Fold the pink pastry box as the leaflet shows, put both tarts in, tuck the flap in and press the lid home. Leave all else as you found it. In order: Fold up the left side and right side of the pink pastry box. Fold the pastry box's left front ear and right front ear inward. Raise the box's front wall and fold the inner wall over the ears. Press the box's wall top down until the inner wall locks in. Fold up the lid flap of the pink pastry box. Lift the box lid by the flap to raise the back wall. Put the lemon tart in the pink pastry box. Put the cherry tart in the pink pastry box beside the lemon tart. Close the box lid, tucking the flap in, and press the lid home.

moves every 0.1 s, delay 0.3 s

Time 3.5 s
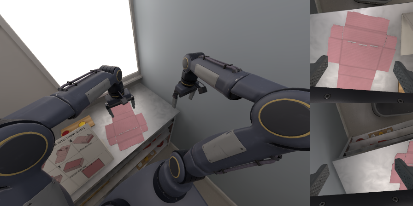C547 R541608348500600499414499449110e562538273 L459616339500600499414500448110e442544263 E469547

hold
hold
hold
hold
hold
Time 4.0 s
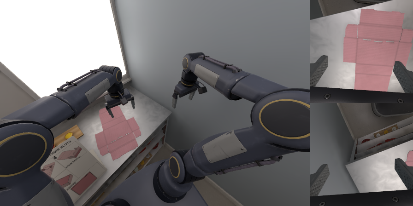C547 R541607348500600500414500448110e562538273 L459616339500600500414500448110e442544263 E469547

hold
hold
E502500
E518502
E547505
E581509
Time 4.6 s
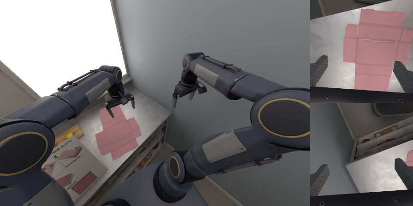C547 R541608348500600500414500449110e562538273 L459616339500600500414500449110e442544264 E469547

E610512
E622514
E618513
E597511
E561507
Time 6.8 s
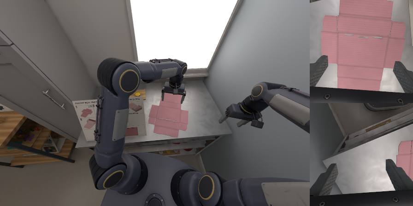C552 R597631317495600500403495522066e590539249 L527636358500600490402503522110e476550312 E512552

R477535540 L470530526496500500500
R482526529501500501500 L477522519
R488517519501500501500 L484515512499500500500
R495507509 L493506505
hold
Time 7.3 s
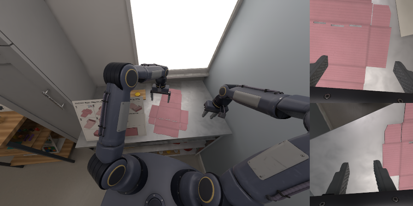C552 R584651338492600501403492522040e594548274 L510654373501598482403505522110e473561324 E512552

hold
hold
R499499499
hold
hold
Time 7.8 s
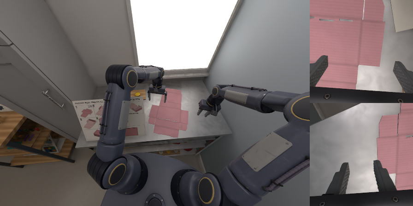C552 R582654342492600502403491522040e594550277 L507657376501598482403505522110e472562326 E512552

R499498498 L499498498
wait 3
L499512500
L499526500
L498540500
L497548501
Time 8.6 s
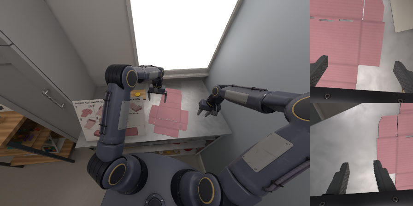C552 R582653342492600502403491522040e594550276 L507657376501598482403505522110e472563326 E512552

L497546501
L498537500
L499524499
L500513499
L500506499
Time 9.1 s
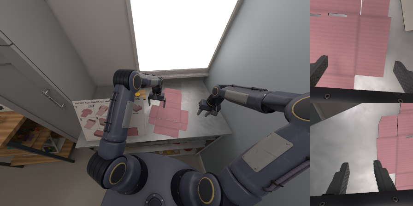C552 R582653342492600502403491522040e594550276 L506679376501598481403505522110e475574333 E512552

L499504499
hold
hold
hold
L500500499
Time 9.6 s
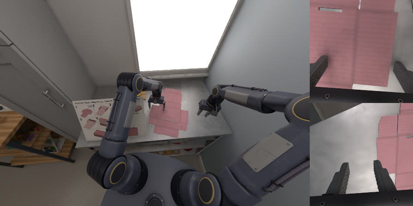C552 R582653342492600502403491522040e594550276 L506685376501598482403505522110e476577335 E512552

L500501499
hold
L500501499
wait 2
R500500499 L501500499
R501501499 L504499498
R502502499 L507498498
R503503499 L509498497
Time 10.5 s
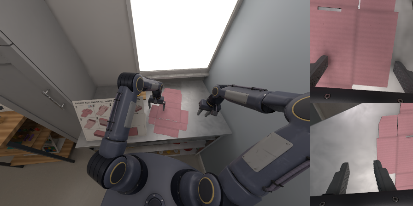C552 R582653342492600502403491522040e594550277 L506686376500598482402504522110e476577335 E512552

R505504499 L514499497
R506505499 L520499496
R507506499 L523500496
R508507499 L524500496
R510508499 L525499496
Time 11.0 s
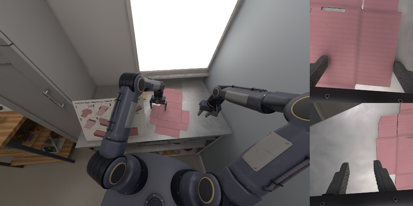C552 R584655342492600502403491522040e595551277 L512685376501598482403505522110e480578334 E512552

R511510499 L525499495
R512511499 L525499495
R512511499 L524499496
R512510499 L524499496
R511510499 L524500495
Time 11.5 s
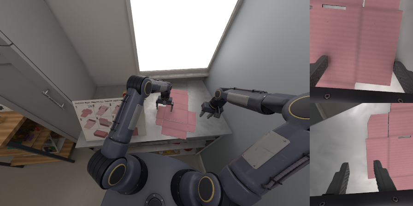C552 R589660342492600502403491522040e598553279 L525685374501598482403505522110e488581333 E512552

R510509499 L524499496
R508507499 L521499497
R507506499 L516499497
R506506499 L509499498
R505504499 L501496499
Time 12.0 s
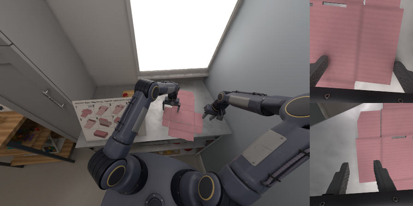C552 R596666342492600502403491522040e600556281 L539685372501598482403505522110e496586331 E512552

R503503499 L495492500
R502502499 L491485501
R501501499 L491482501
L495487501
hold
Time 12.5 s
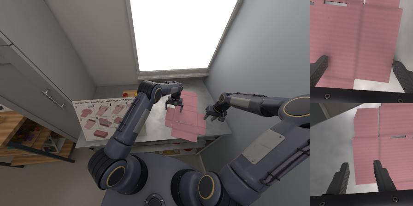C552 R599669341492600502403491522040e602558281 L540682372501598482403505522110e495584331 E512552

L499499499
hold
R499500499 L497499497500500499460
R499507497500501500500 L492499490503500498460
R498516495500502500500 L485499481506501497460
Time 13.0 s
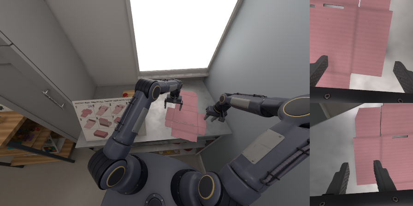C552 R599669341492600502403491522040e602558281 L539679372501598482403505522110e494582330 E512552

R498525493500503500500 L478499472509502496500
R498530494500503500500 L473501466511502495460
R498525496 L480508475508501496460
R498518498 L489515485504501498463
R499511500 L495516495
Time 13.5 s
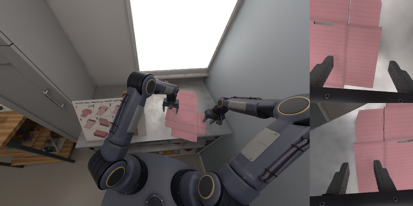C552 R599679339491600502404491525040e603562285 L531679362507600494403508525078e487567324 E512552

R499507500 L498512498
R499504499 L499507499
R499502499 L499504499
hold
hold
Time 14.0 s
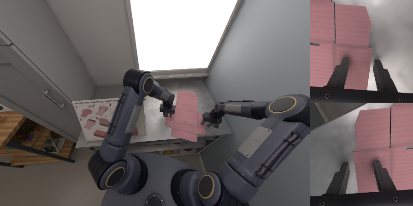C552 R599686339491600502404491526040e604566289 L528686358508600497404509526041e487567324 E512552

R497500500 L502501499
R494500501 L505501498
R491500501 L507501497
R490500501 L509501497
R492500501 L508501496
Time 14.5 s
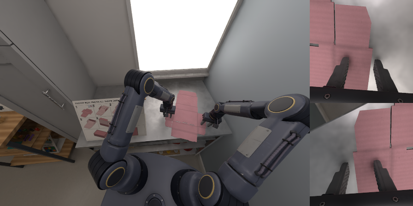C552 R598686340492600502404492526040e604566289 L529686358508600498404508526042e488567324 E512552

R492500501 L508500496
R493497501500500499500 L507497496500500500500
R493494501500500497500 L507494497501500501507
R492490502500500496500 L507490497501501503500
R491488502499500496500 L508487497501501504500
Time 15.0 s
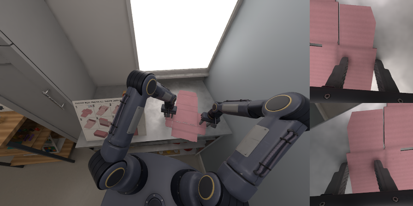C552 R596686339494600501404494526043e601565290 L530686357505600498403506525043e491567323 E512552

R489486502 L510486496
R488486502 L511486495
R486487503 L512487495
R487489503 L511489496
R497497500501499503507 L502496498
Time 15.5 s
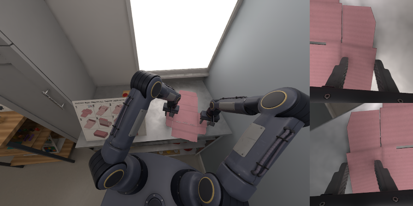C552 R595680340501600499404502526043e596560290 L532680357498600500403498526044e494565319 E512552

R509506497501499504500 L490505501499500495500
R514515496502500505500 L485515503499500494500
R513518496502501506500 L486519503499500493500
R499512499502500508500 L500512498498500492500
R488503503503500509500 L511503496497500491500
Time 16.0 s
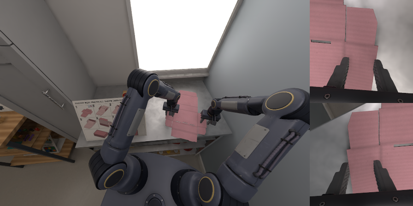C552 R597681340497600501403497526040e599562289 L529681358503600499403503526041e490564320 E512552

R485492503503500509500 L513492496497500491500
R487485502503500509500 L511485496498500491500
R483482504502499508500e509499489 L515481495498500491500
R479483504502499507500 L519482494498500493500
R476485505502500506500 L522485493499501493500
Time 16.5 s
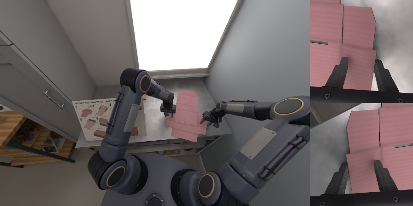C552 R595680340481598505405481526043e607565285 L532680357518598495405519525044e482565325 E512552

R479488504501500506500 L520488493499501494500
R479490504501500506500 L519490493498500494500
R479492504502500506500 L519492493498500494500
R480495504502500507500 L518495494498500493500
R481499504502500509500 L517498494498500491500
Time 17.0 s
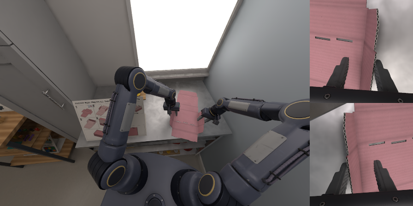C552 R585674343472596508408471525041e607563282 L542674354528596492408529525041e480563324 E512552

R483502504503500510500 L516502495497500489500
R486504503503500511500 L512505495497500489500
R489506502503500511500 L509506496497500489500
R492507501503500510500 L506506497497500490500
R496505500502500506500 L502505498498500493500
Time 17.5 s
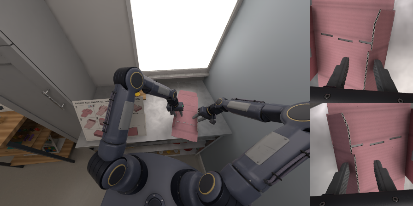C552 R578674345458590511413457523040e612567281 L550674352542590489413543523041e476567329 E512552

R499502499 L499503499
R505499497499500495500 L493500501501500505500
R512497495497500488500 L487497502503500512500
R516497495496500485500 L482497503504500515500
R518500495496500487500 L480500504504500514500
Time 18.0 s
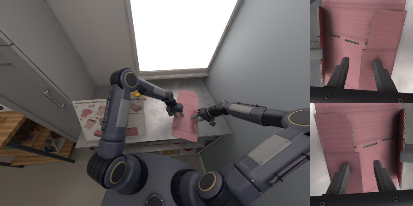C552 R577675345454588513415453523040e615571280 L550675352546588487415547523041e472571332 E512552

R518504495497500490500 L480504505503500510500
R516506493498500494500 L482506504502500506500
R508505487497499497500 L485505494499501503500
R501503479496498501500 L488502483496502502500
R496502468493497503500 L486501471492502501500
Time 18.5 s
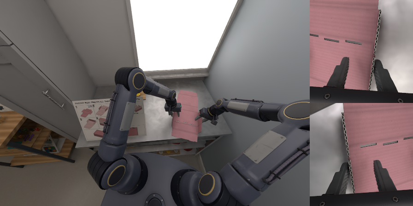C552 R586677342470595508408469525040e608565283 L541677354530595492408531524041e480565326 E512552

R494502461491497504500 L484502464490503501500
R494501465492497504500 L486502467491503500500
R496501475494498503500 L490501476493502500500
R497500487 L494501487
R499500495
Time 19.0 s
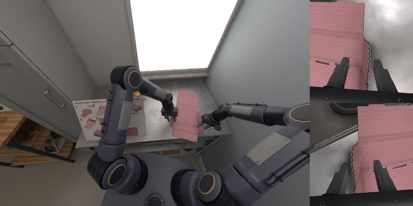C552 R585678327466594495408468524040e610564279 L534678340527594478408532525041e475564326 E512552

L499499499
hold
R499499499
hold
R499499499500500500460 L499500500500500500460
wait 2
L499499499
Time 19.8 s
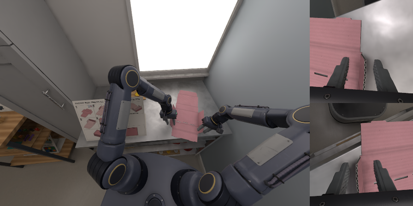C552 R584678323465593492409468524040e611563278 L533678337527593475409533524041e474564327 E512552

hold
hold
hold
hold
hold
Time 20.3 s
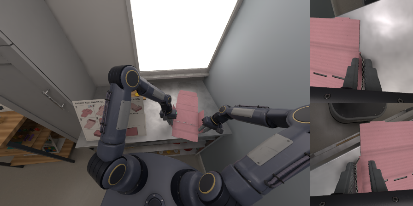C552 R584678323465593492409467524009e611563278 L533678337527593475409533524003e474563327 E512552

hold
R496498501498506501500 L502499499498494500500
R493497502496514501500 L505498498496487501500
R491497502494520502500 L508497498493480502500
R490496504492525503500 L509497499492475502500
R490496506490529503500 L511496500490471502500
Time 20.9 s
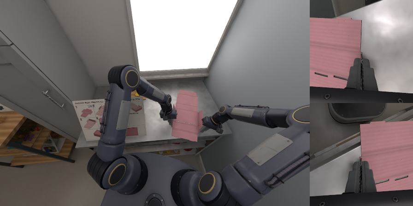C552 R583678324463593492412468534002e610563279 L534678337528593475407533515002e474563326 E512552

R490496508490531503500 L512496502489468503500
R491496509489533503500e497499503 L512496504489467503500
R492497510489533502500e497499503 L511497505489467503500
R494497511489534502500e495499504 L510498507489466503500
R496498512489534503500 L508498508489467503500
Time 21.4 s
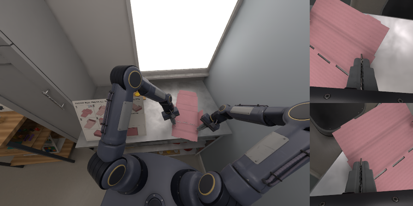C552 R578676328455589498444474579002e608562280 L541676338537590476412526459002e478562325 E512552

R498499512489534503500 L507499510489467503500
R500499512489534502500 L505499511489466504500
R502500512488534502500 L504500512489466504500
R504501512488534502500 L502501513489466504500
R506502511488535502500 L500502513489465504500
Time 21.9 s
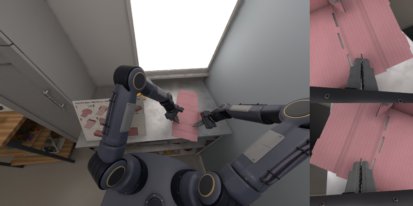C552 R576674335452587509502491600002e605561282 L546674343546587483452508413002e482561322 E512552

R508503510488535501500 L498503513489466504500
R509503509488533501500 L496503512489468504500
R510504509489532501500 L495504513489468505500
R511504507490530501500 L493504512490469505500
R511504505490528501500 L492504510491471504500
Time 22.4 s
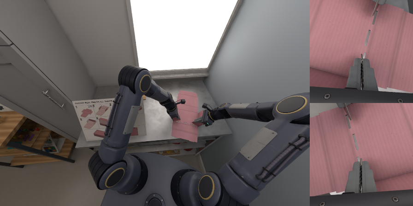C552 R578674342455587518554511583002e600559285 L548674350549587493505489401002e487561319 E512552

R510504503491525501500 L492504508492475503500
R508503502492521501500 L493504506493480503500
R505503500495514500500 L494503503495487503500
hold
R497499496502492498500 L499500496502507500500
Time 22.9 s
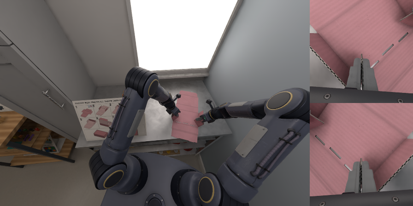C552 R583676346462589525587526542002e595558288 L546676356546589502554474420002e493560315 E512552

R493498494506480498500 L502498492506519499500
R490497492509471497500 L503497488510529498500
R489496490511466496500 L503496486512535498500
R490496488511464496500 L501496485512536498500
R492496487512464496500 L499496485512536497500
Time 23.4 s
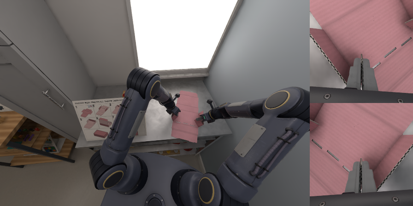C552 R582675345460589524583523551002e597558287 L546675355546589501547476415002e491560316 E512552

R495497487511466496500 L497497486511533498500
R497498487510470496500 L496498488510530498500
R500498492506482497500 L496499493506519499500
R501499496502493498500
L496499499
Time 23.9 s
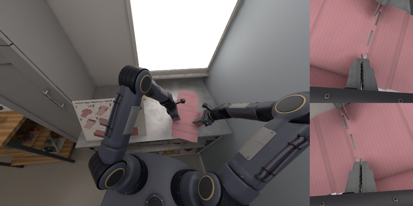C552 R576674339453587514533503594002e602559284 L548674346548587489482497402002e484560320 E512552

L496499500
R499499499500500500500 L499499500500500500500
hold
hold
L499499499
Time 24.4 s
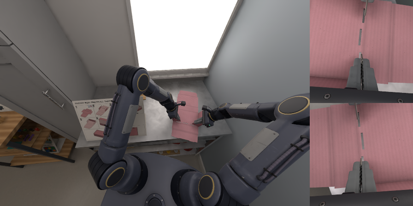C552 R576674338452587513528501596002e602560283 L547674346548586487476498403002e483561321 E512552

R499499499500500500540 L499499499501500500538
R499499500500500500540
R499499500500500500540
R499499499501500499534
hold
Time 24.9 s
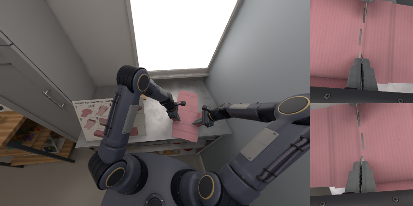C552 R576674338452587513528501596012e602560283 L547674346548587487476499403012e484561321 E512552

R499499499500500500500
hold
R501497499500499499500 L497497500500501500500
R504493497501497498500 L495494500501502501500
R505487496502495499500 L493488500502503501500
